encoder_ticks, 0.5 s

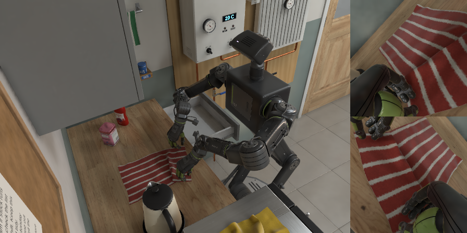R joints 46 35 -52 124 44 -100 50, 401 -111 948, -22 -5 -97, 94 25 -23, 11, tips 15 34 125, 21 60 125, 4 60 125, -13 60 122, -27 62 110. L joints 101 31 -121 116 47 -57 91, 465 76 939, -2 1 -100, -97 23 2, 10, tips 15 -34 124, 21 -59 126, 4 -60 125, -13 -60 122, -28 -62 109. Torso joints 466. Base. Camera 798 879 2002, -28 -73 -62, -90 43 -9
2576,2451,1452,3458,2552,910,2620,11,15,34,125,21,60,125,4,60,125,-13,60,122,-27,62,110,3202,2405,671,3373,2581,1397,3082,10,15,-34,124,21,-59,126,4,-60,125,-13,-60,122,-28,-62,109,466,0,0,2048

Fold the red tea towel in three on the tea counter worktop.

2546,2459,1435,3452,2519,944,2617,11,15,34,125,21,59,125,4,59,125,-13,60,122,-27,62,110,3184,2396,667,3360,2571,1397,3083,10,15,-35,125,21,-60,125,4,-60,125,-13,-60,122,-28,-62,109,466,0,0,2048
